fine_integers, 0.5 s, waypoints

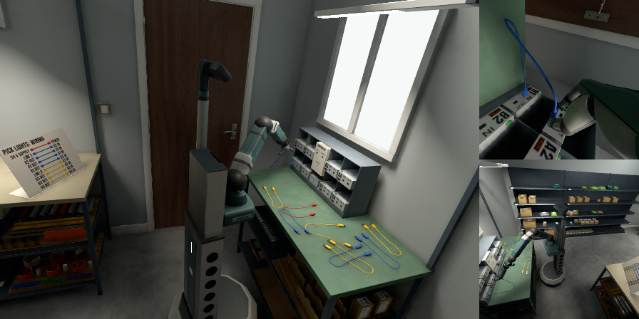R 722 377 224, 86 -16 -49, 12 99 -11, 4, tips 16 32 124, 16 58 126, 7 45 62. Base. Camera -506 -991 918, 46 79 -41, 88 -46 10
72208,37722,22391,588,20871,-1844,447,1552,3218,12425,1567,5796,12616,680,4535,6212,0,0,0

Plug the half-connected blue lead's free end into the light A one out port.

75129,39868,23060,547,20844,-1739,0,1734,4729,11920,1872,4241,11982,676,4539,6206,-1,0,1
